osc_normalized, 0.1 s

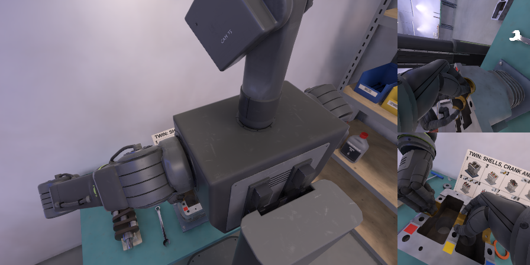R 253 53 182, -1 42 -91, 100 0 -1, 17, tips 13 19 104, 13 61 106, 5 36 62, -8 34 55, -18 33 50. L 250 129 167, 1 -58 -82, 100 3 -1, 0, tips 12 -34 105, 14 -42 105, 5 -37 54, -8 -35 48, -18 -34 44. Base. Camera -173 199 976, 65 -25 -72, -40 -91 -4

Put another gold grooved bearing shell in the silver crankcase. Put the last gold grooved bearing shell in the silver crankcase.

[0.001, -0.001, 0.006, 0.000, 0.000, 0.000, 0.58, 0.000, 0.000, 0.000, 0.000, 0.000, 0.000, 0.000, 0.000, 0.000, 0.000, 0.000, 0.000, 0.000, 0.000, 0.000, 0.000, 0.003, -0.002, 0.000, 0.000, 0.000, 1.00, 0.000, 0.000, 0.000, 0.000, 0.000, 0.000, 0.000, 0.000, 0.000, 0.000, 0.000, 0.000, 0.000, 0.000, 0.000, 0.000, 0.000, 0.000]
